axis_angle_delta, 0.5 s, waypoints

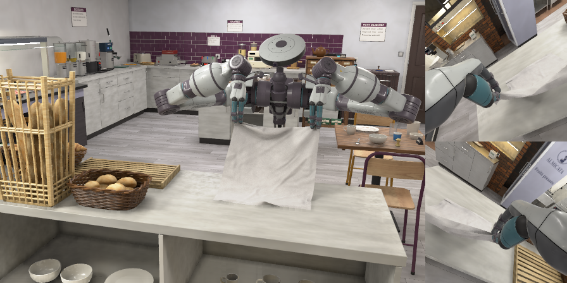R 621 -125 1208, -1 1 -100, 100 0 -1, 0, tips 22 55 150, 30 68 153, 6 69 153. L 628 200 1208, 0 0 -100, -100 0 0, 0, tips 21 -54 151, 30 -70 154, 6 -68 152. Camera 2397 190 1599, -94 -23 -27, -24 97 1

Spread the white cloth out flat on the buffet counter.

right position: -2.1 0.0 12.0; rotation: -0.83 0.49 -0.26 0.2; thumb: 0.2 0.9 -0.3; index: 0.0 -0.7 -0.3; middle: 0.0 -0.3 -0.1
left position: -2.5 0.0 11.5; rotation: -0.02 0.73 -0.68 3.1; thumb: 0.2 -1.1 -0.4; index: -0.1 1.0 -0.4; middle: 0.0 0.2 -0.1
